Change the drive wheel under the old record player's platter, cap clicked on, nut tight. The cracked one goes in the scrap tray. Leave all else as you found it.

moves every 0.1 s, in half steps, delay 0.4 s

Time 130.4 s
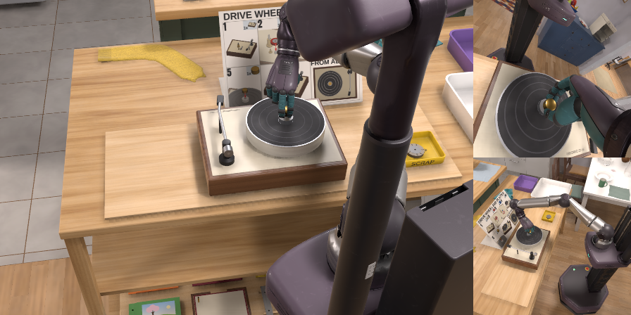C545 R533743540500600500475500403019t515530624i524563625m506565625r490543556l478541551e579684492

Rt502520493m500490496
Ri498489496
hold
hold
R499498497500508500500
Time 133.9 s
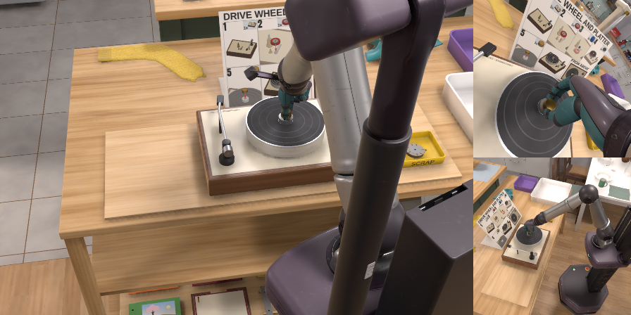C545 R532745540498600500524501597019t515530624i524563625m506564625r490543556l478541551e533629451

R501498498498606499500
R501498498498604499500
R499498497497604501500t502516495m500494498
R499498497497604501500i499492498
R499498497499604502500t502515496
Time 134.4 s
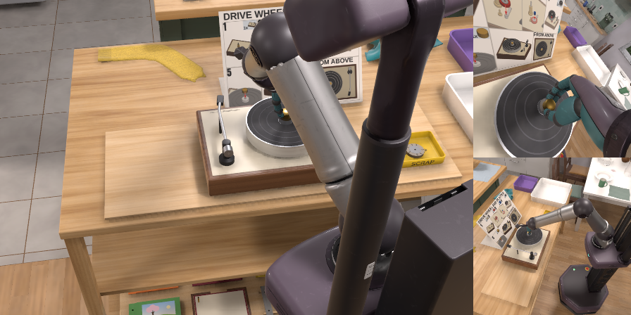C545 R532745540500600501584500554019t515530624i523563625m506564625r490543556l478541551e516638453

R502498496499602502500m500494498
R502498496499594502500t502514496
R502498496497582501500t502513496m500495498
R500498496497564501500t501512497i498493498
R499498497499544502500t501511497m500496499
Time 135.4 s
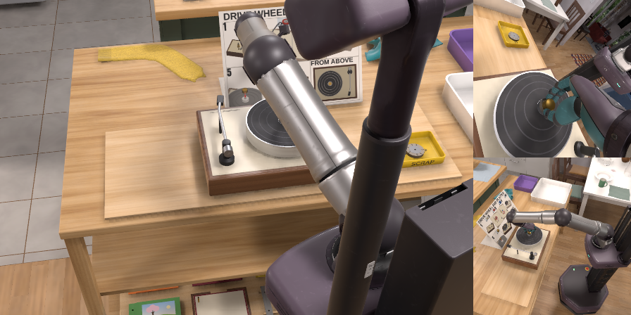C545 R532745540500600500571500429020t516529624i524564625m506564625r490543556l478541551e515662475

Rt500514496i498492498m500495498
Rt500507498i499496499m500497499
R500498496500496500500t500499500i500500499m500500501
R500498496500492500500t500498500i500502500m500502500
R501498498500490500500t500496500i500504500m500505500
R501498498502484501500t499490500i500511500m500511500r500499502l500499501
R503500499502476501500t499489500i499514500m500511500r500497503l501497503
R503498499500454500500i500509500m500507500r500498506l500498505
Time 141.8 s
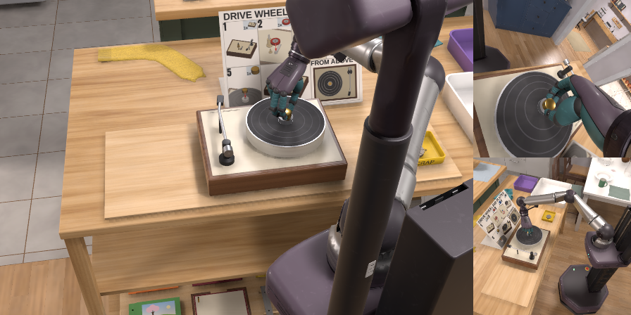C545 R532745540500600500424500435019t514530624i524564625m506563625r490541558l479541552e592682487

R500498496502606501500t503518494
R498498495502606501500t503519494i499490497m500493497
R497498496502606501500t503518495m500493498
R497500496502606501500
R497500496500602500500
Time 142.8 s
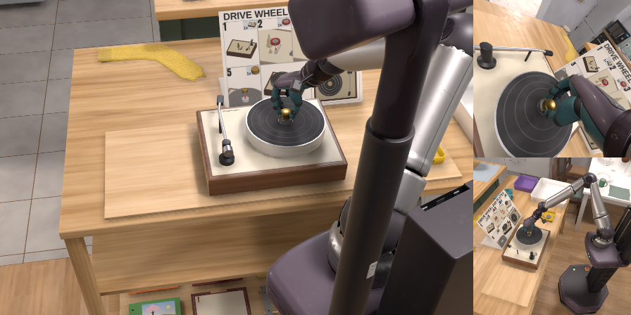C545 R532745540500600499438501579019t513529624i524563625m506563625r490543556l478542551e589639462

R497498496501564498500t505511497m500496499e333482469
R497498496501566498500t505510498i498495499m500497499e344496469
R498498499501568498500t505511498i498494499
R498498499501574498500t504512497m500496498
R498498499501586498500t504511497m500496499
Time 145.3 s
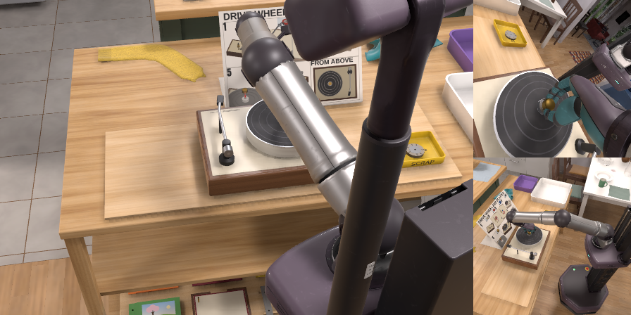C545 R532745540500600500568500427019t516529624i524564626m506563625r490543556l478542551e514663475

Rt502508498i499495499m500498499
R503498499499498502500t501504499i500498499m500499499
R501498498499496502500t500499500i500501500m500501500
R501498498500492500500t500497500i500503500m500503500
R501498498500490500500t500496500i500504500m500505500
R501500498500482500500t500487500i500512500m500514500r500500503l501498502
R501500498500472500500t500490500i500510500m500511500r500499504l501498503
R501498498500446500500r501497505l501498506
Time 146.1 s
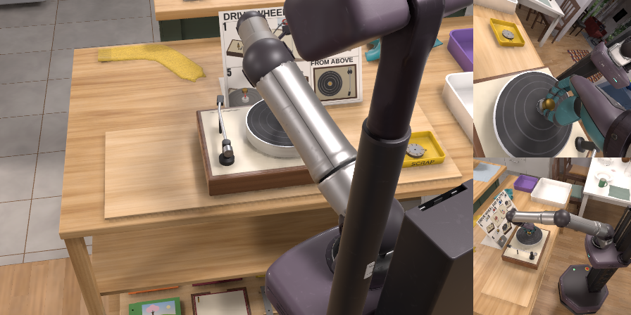C545 R532745540500600500568500426021t515528624i524565625m506564625r490543556l478542551e514664475

R502498496502418501500m501501500r500498505
R502498496502390501500r500500504l500499503
R502498496500370500500r500501503l500500502
R501496498501360498500r500500502l500500502e505410414
R501498498501354498500r500500502
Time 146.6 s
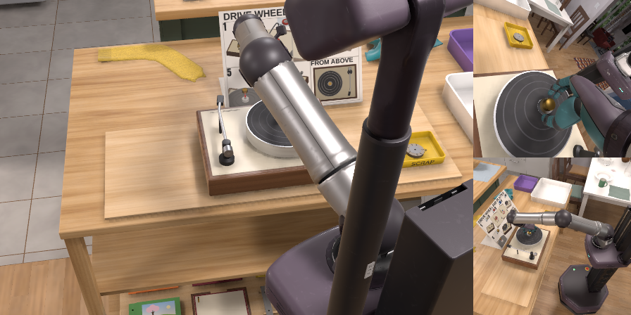C545 R532745540500600500580500439046t515517624i524577626m506577625r490541560l479540555e512661472

R499498497501352498500r500499501
R499500497500352500500
R498500495500362500500
R500498496502372501500
R500498496502386501500
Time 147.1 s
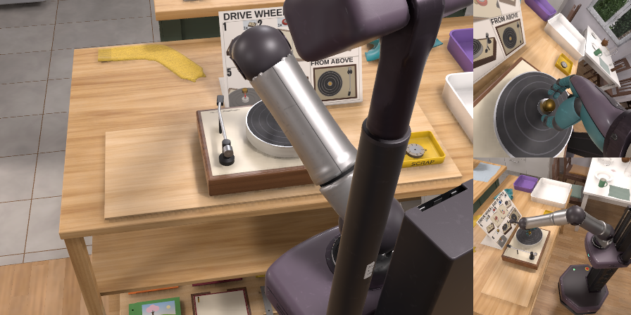C545 R532745540500600500593500536046t515516624i524578626m507577626r490541565l479539559e512641453

R501496498502406501500
R503496499502424501500e624478523
R503496499501434503500e629488526
R503498499501438503500
R504496500501438503500
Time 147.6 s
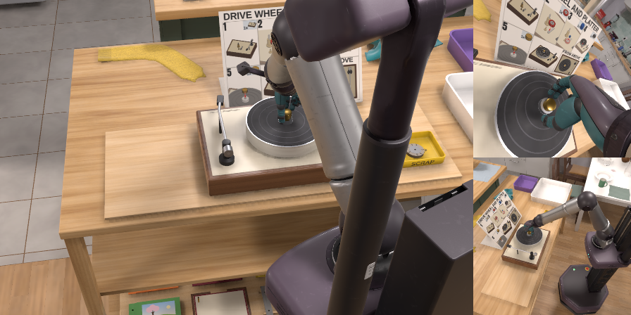C545 R531745540501600499531501595046t515516624i524578626m507577626r490540566l479539559e528631451

R504496500501438503500e666524528
R504494502501438503500e667538526
R502494501501436503500e658552523
R502494501501434503500e653566523
R501496498501418503500
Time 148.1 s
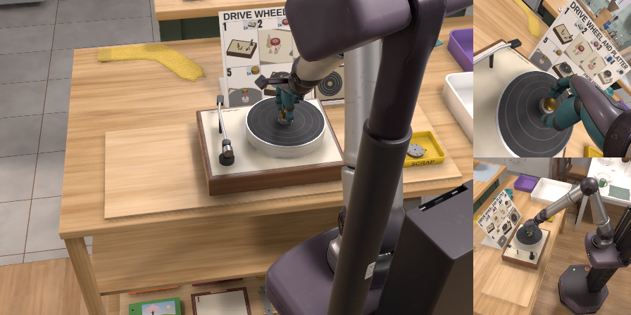C545 R531746539501600499479501598046t515516624i524578626m507577626r490540566l479539559e556628456

R502496501501396503500
R504494502500376504500
R507492504500364504500
R506494501500358504500
R503498499498354504500
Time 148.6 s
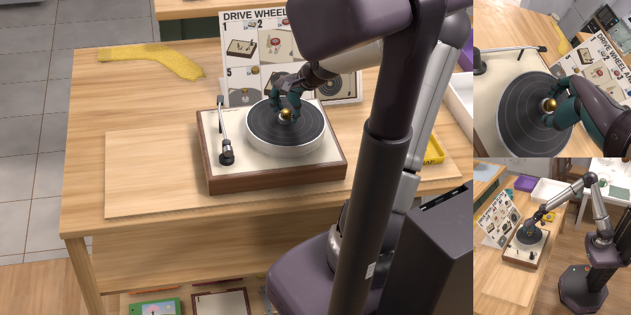C545 R531745539502600499435502576046t515516624i524578626m507577626r490540566l479539559e588639462

R501500498497352501500
R499500497497352501500
R500500496497360501500
R498498495496370498500
R500498496496394498500
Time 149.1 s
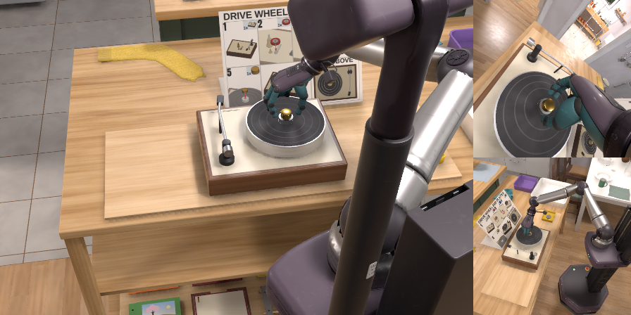C545 R532745540501600501401501489046t515516624i524578626m507577626r490540566l479539559e606672475

R498498495497422496500e426518528
R500498496498454499500
R502498496499478497500
hold
hold
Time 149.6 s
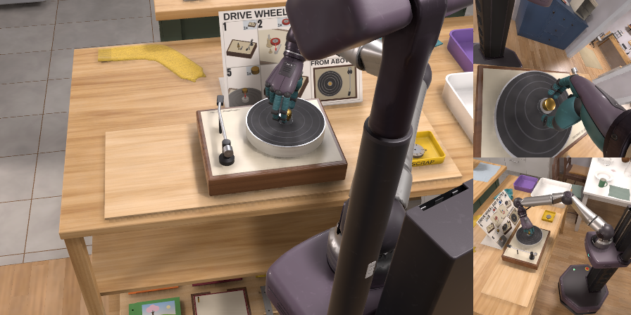C545 R532745540499600501455500411046t515516624i524578626m507577626r490540566l479539559e584682490

hold
R499498497500500500500t500507500i500492500m500492500
Rt500512500i500488500m500487500
Rt500512500i500487500m500488500
Rt500506500i500494500m500494500
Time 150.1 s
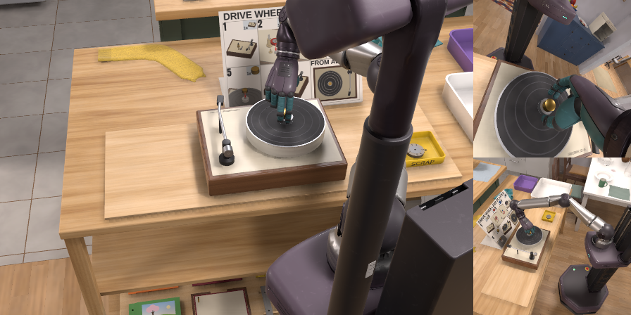C545 R532745540500600500474500404046t515516624i524578626m507577626r490540566l479539559e579684492

Rt500503500i500497500m500498500
Rt501509497i499495498m499494497
Rt502523492i498488496m499487494r500501498l500500498
Rt503532487i497484494m499483492r500500497
R499498497500502500500t502529489i498486495m499485494r500500497l501500497
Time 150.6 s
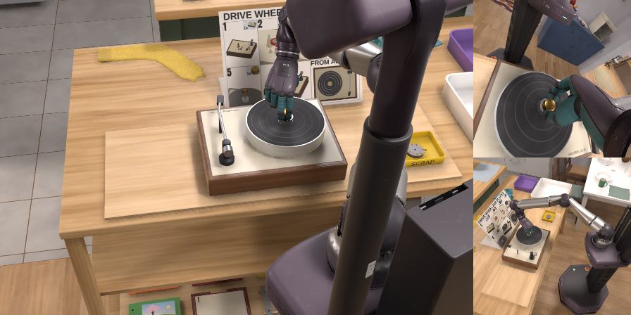C545 R532745540500600500474500403023t515527625i524565626m507565626r490540566l479539559e579684492

R499498497500510500500t501521493i498489497m500488496r500500497
R499498497500522500500t500518494i499491497m500490496r500500497l501501498
R499498497500542500500t500515495i499493498m500491497r500500497l500500498
R499498497502562501500t500513496i499494498m500493497r500500497l500500498
R499498497502582501500t500510498i499496499m500494498l500500498
R499498497502594501500t500509498r500501497l500501498
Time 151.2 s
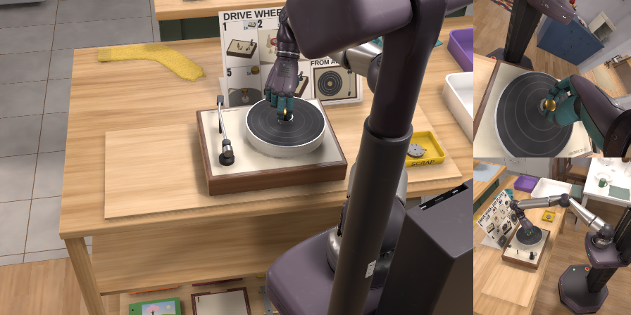C545 R532745540500600500471500404019t516529624i524562625m506563625r490540562l479539556e580684492

R500498500500602500500l500501498e590476451
R500498500499604502500
R500498500501606503500t501511497r499501499l500501499
R501498498501606503500t501512497i499495499
R501498498502606501500t501513496m499493497r500502499l500501499
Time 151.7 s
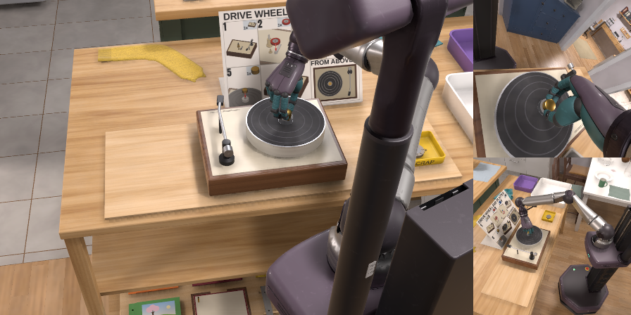C545 R532745540501600500432501427020t515528624i524562625m507563625r490540558l479540553e591681487

R501498498502604501500i498494498m499492497
R501498498502604501500
R501500498502604501500t500511498i499495499m500494498
R499500497502606501500i499496499
R499500497500604500500t500512497i499495499m500493498
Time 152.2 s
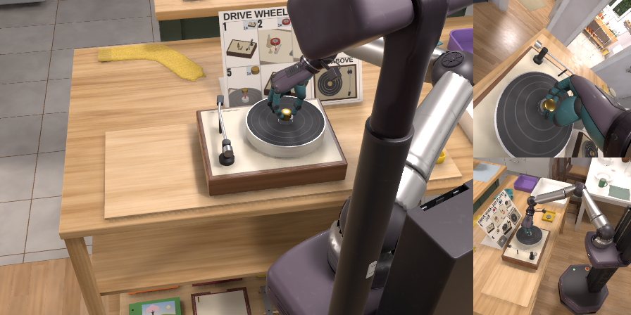C545 R532745540501600500400501495020t515528624i524563625m507563625r490542556l478541551e607671474

R502500496500596500500t501513496
R502500496502586501500t501512497e332400466
R502500496503578499500e326424468
R501500498501572498500e326444470
R501500498501566498500t502510498i499496499m500494498
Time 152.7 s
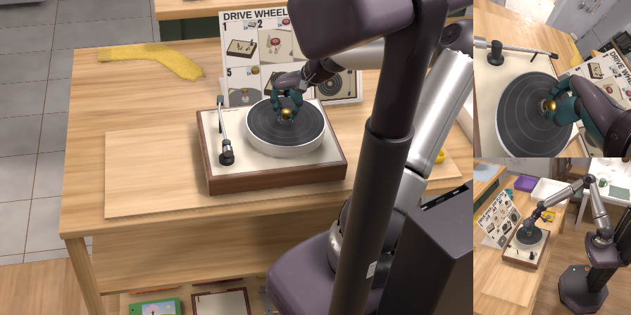C545 R532745540500600499425501566020t514528624i523562625m506563625r490543556l478542551e597645463

R501500498500564500500t502509498
R501500498501564498500e339494470
R501500498499566497500t501508498i500497499
R501500498499568497500
R501500498499578497500
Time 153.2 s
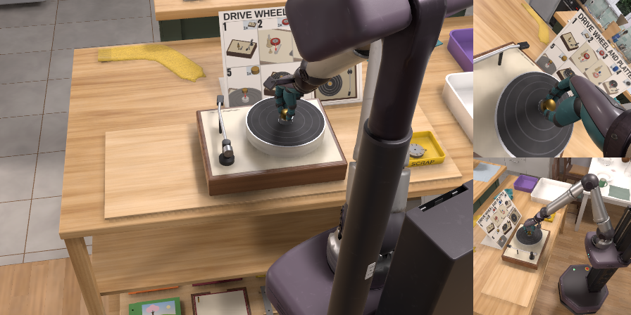C545 R532745540500600500474500597020t514528624i524562625m506564626r490543556l478542551e562629457

R501500498499590497500e374538480
R499500497499600497500t500509498i499496499e389546490
R499500497499604497500t500510497e408550503
R499500497499606497500e423556516
R499500497499604497500e439560529
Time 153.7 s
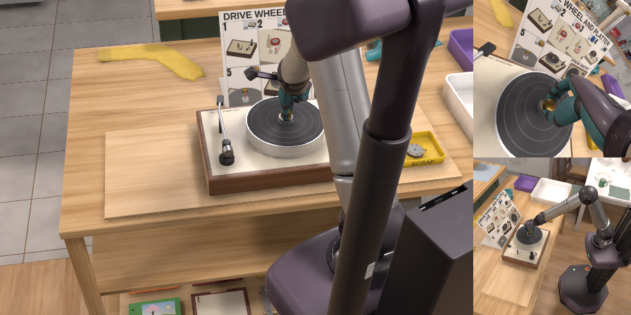C545 R532745540499600500530501595020t515528624i524563625m507564626r490543556l478542551e526631450

R501500498501604498500t501511497i499495498m499493497e454562539
R499498497500604500500t501513497i499494498m499492497
R501498498500604500500t501514496m499491496
R501498498497604501500t502516495i499493498m500490496
R501500498497604501500
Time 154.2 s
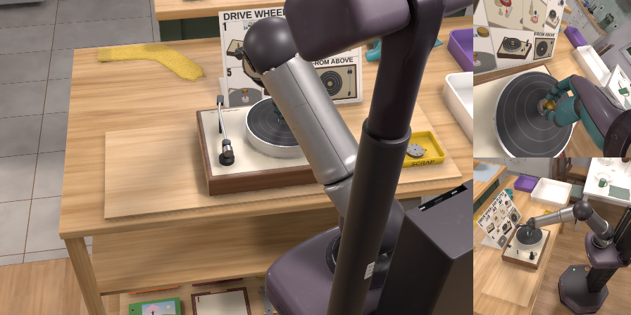C545 R532745540500600500584500554020t515528624i524563625m507564626r490543556l478542551e512640452

R501498498497604501500
R501498498500596500500t501515496
R501498498500586500500
R501498498499566502500
R501500498499546502500t500514496i498493498m499491496
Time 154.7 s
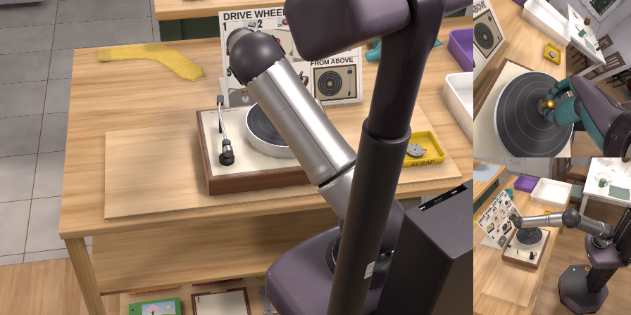C545 R532745540500600500598500480019t515529624i524563625m506564625r490543556l478542551e508654463

R501498498499524502500
Rt500512497m499492497
Rm500492497
Rt500513496i499494498
R499498497
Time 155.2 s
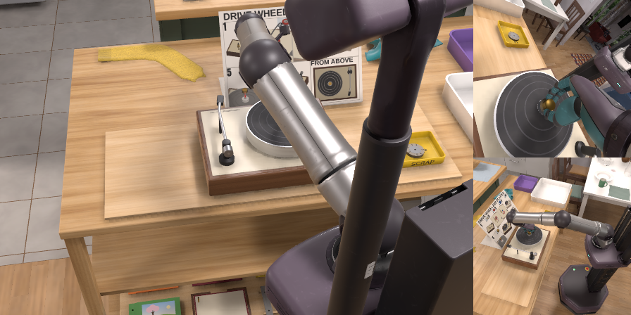C545 R532745540500600500570500429019t515529624i524563625m506564625r490543556l478542551e513664475

hold
Rt500507498i499496499m500495498
R500498496500496500500t500501500i500499500m500499500
R499498497500492500500t500498500i500502500m500502500
R499498497500490500500t500496500i500504500m500504500
R501500498500486500500t499491500i500510500m500510500r500499502l500499501
R501500498500476500500t499489500i500514500m500512500r500498504l500499503
R504500497502456501500t500492500i499510500r500499503l500498506
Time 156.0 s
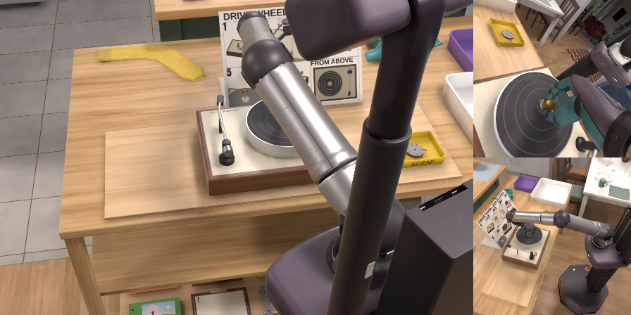C545 R532745540500600500567500426021t516528624i524563625m506564626r490543556l478542551e513665475

R501498498502428501500t500497500i499504500m500504500r500499506
R502498496502402501500l500500502
R502498496500378500500i500499500r500499504l501500502
R502498496501362498500
R501496498501356498500r500500502e515410417
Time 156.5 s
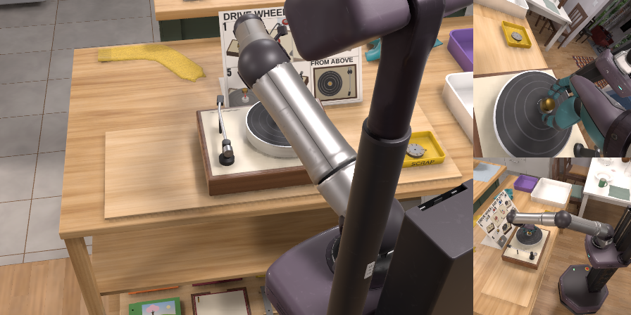C545 R532745540500600500577500437045t515517624i524578625m506577626r490541559l478540554e511662473

R501496498501352498500l500500502e539410428
R501498498501352498500e561416446
R500500496500356500500
R500500496502366501500
R500500496502376501500
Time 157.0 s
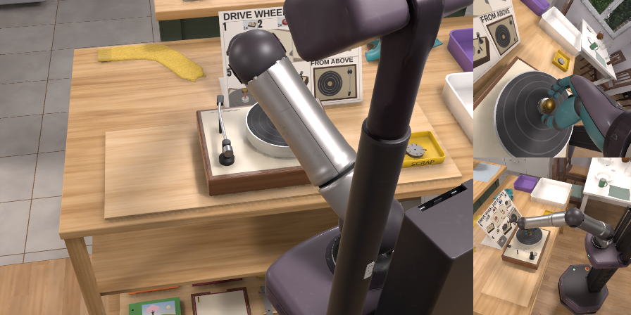C545 R532745540499600500598501518046t515517624i523577625m506578626r490540565l479539558e508647457

R502498496502396501500
R503496499502416501500e624472523
R503496499502432501500
R503496499502438501500
R503496499501440503500
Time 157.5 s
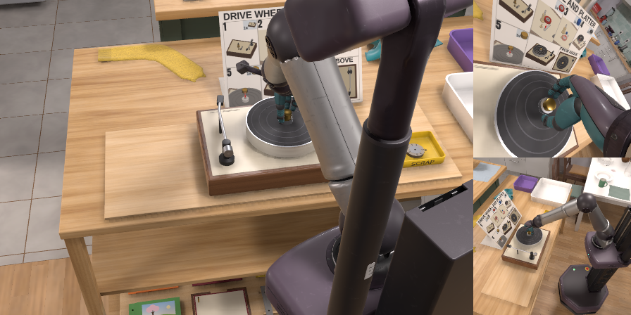C545 R531746539500600499528501596046t515517624i523577625m506578626r490540566l479540559e531630451

R504494500501440503500e664518529
R504494502501438503500e666532526
R504494502501436503500e659546524
R502496501501436503500e653560523
R502496501501426503500e661584525
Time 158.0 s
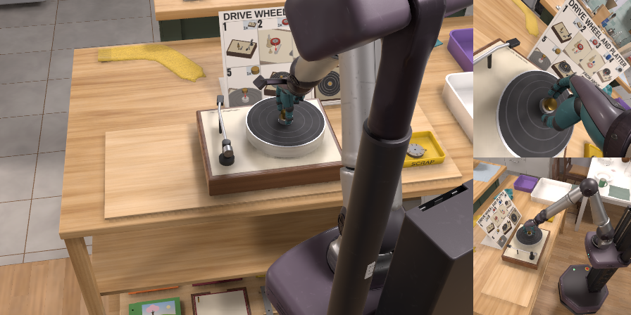C545 R531746539501600499483501598046t515517624i523577625m506578626r490540566l479540559e553628456

R502496501501406503500e674626535
R504494502501384503500e661660546
R507494504500368504500e619674557
R508494502500358504500e557664571
R504498500498354504500e497640585
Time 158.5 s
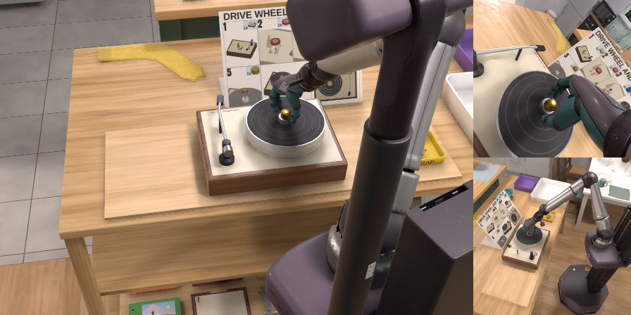C545 R531746539502600499434502575046t515517624i523577625m506578626r490540566l479540559e593643463

R503500499499352502500e446612591
R501502498497352501500e408586591
R500500496497356501500e385566583
R498498495496366498500e379546569
R498498495496384498500
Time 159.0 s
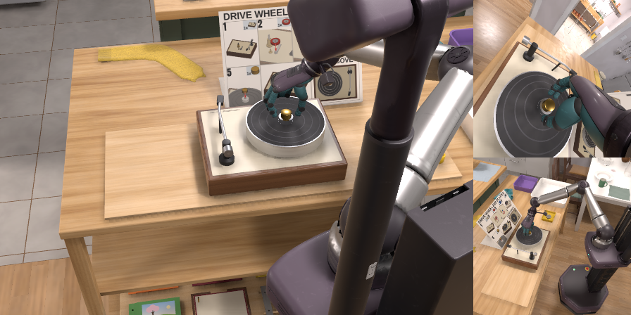C545 R532745540501600501400501497046t515517624i523577625m506578626r490540566l479540559e606669474

R500498496496412498500
R500498496498440499500
R502498496499468497500
hold
R501500498
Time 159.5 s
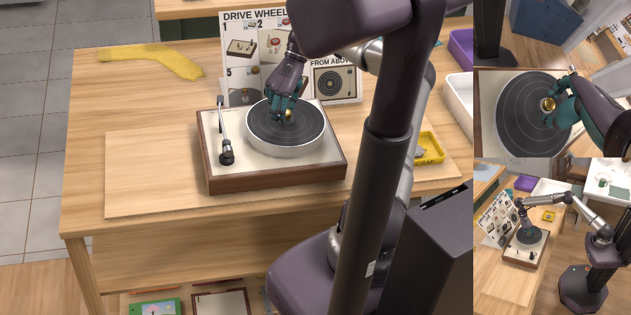C545 R532745540499600501449500414046t515517624i523577625m506578626r490540566l479540559e586683490

hold
hold
hold
hold
Rt500508500i500492500m500491500
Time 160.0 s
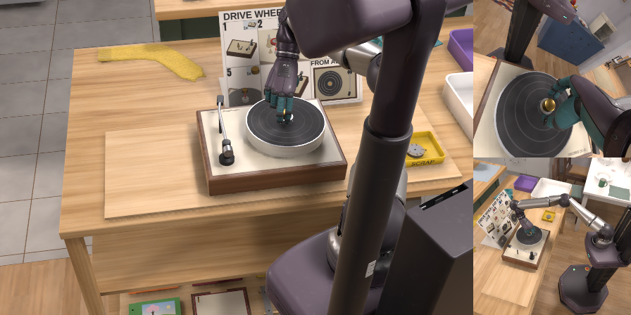C545 R532745540500600500474500403046t515517624i523577625m506578626r490540566l479540559e579684492

Rt500512500i500488500m500487500
Rt500511500i500488500m500488499
Rt500503500i500494500
Rt500503500i500497500m500499500
Rt501510497i499494498m500494498
Rt503526490i498487495m499487494r500500497l500500498
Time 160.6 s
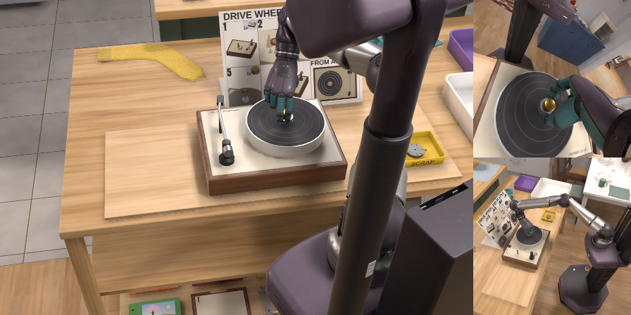C545 R532745540500600500474500403032t515523624i524570626m506570626r490540566l479540559e579684492

Rt503531487i498484494m499484493l501500497
R501496498500502500500t502522492i498488496m499488495r500500497
R501496498500510500500t502523492i498487496m500487495r500500497l501501498
R501496498500524500500t502521493i498488497m500488496l500500498
R501496498502544501500t502519494i498489497m500489496r500500497l500500498
R501496498502566501500t502517494i498490497m499490496l500500498
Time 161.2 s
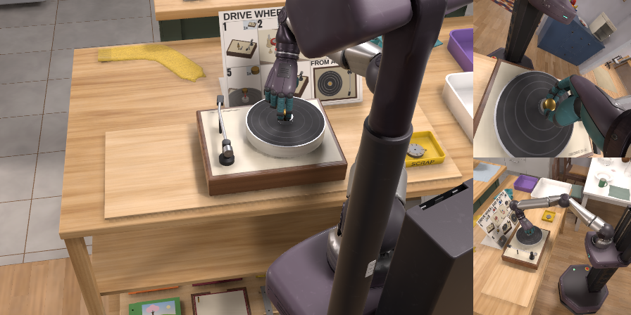C545 R532746540500600500474500403018t515530623i524563625m506564625r490540563l479540557e579684492

R501498498502584501500t502515496i498491498m500492497r499500497l500501498
R501496498500596500500t502514496i499492497m500492497l500501498e588482459
R501496498500602500500r500501498l500501498
R501496498502606501500t501512497i499493498m500494498l500501498
R501496498502606501500r500501499
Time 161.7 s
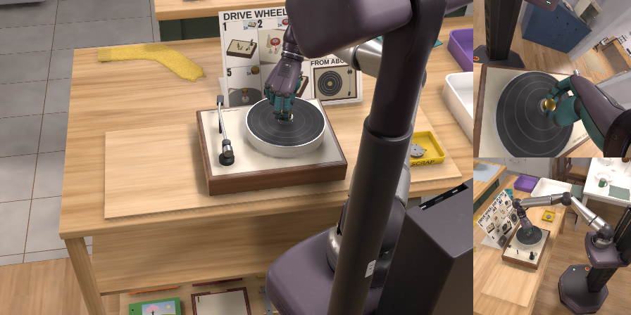C545 R532745540500600500442500418019t515529624i524564625m506564625r490540559l479540554e587682489

R500496496502606501500t502515496i498492498m500492497r499501499
R499496497502606501500t502514496m500493497r499501499
R499496497502606501500t502513496i498493498r500502499
R499496497502606501500t502512497
R500496496502606501500i498494498m499494498
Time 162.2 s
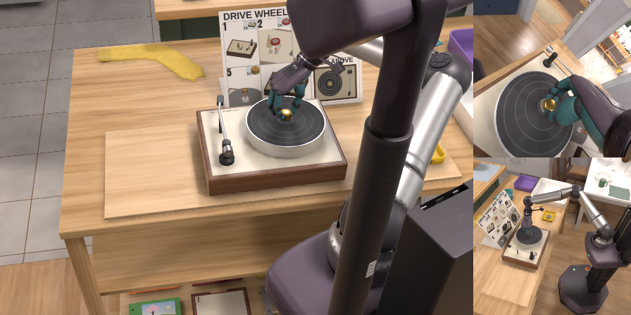C545 R532745540501600500404501473020t515529624i525563625m506564625r490541557l478542551e602676480

R500498496502606501500t502513496
R500498496502602501500
R500498496502594501500t502515496i499493498
R500498496503586499500t503517495i499491497m500492497e330400465
R502498496501578498500t503520494i498490497m500491497e325424467
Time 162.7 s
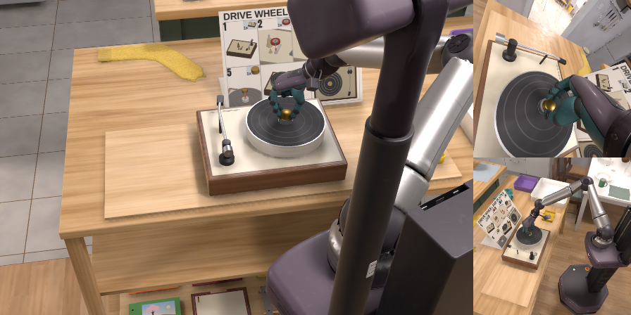C545 R532746540501600499413501549020t515528624i524563625m506563625r490543556l478542551e605656467

R500498496501570498500i498490497e326446468
R499496497501564498500t504519494
R499498497501562498500
R499498497501562498500t503517495i498491497e340492468
R499498497501564498500e353506469
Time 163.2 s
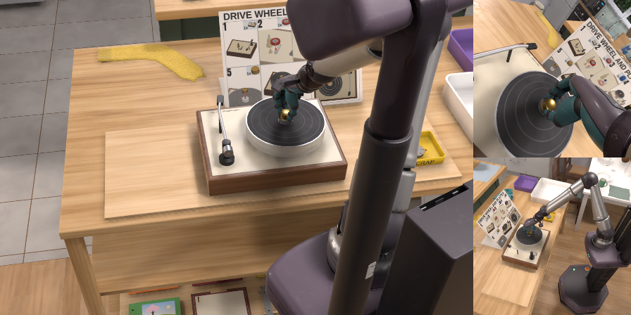C545 R532746540500600499461501592019t514529624i524563625m505563625r490543556l478542551e575633460

R501498498499568497500t503516495m501492497e366516471
R501496498499578497500t503515495m501493497e367526472
R501496498499592497500i499491497e372536477
R499496497499600497500t502515496e385546486
R499496497500604496500t502516495e403552498
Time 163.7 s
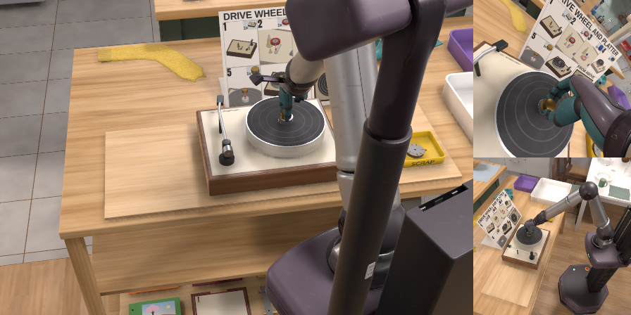C545 R532746540499600500507500600019t514530624i523563625m505563625r490543556l478542551e542628454

R498496499499604497500t502517495
R498496499499606497500
R498496499499606497500
R499496497498606499500t505516495i498492498
R499496497498606499500
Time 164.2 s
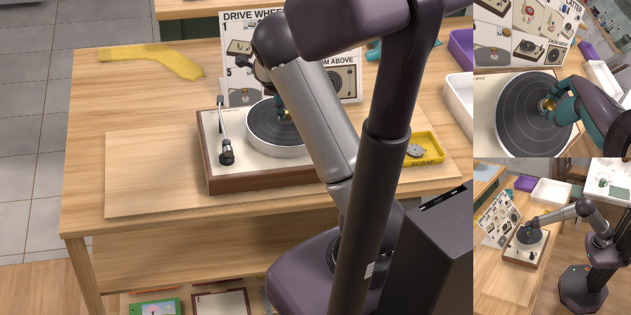C545 R532745540499600500574500567019t514529624i524563625m506563625r490543556l478542551e514638450

R499496497497604501500
R499496497497604501500t507515496
R499496497497604501500
R501496498497598501500t509513496
R501498498497586501500i498493498m499492497
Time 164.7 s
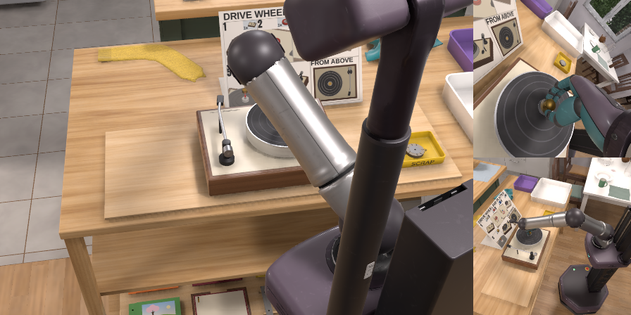C545 R532745540500600501600500503019t512529624i524563625m507564625r490543556l478542551e507648457

R501498498499566502500t511512497
R499498497499548502500
R497496494499528502500t503516495i498494498m499489496
Rt503517495
Rt502517495m499488495
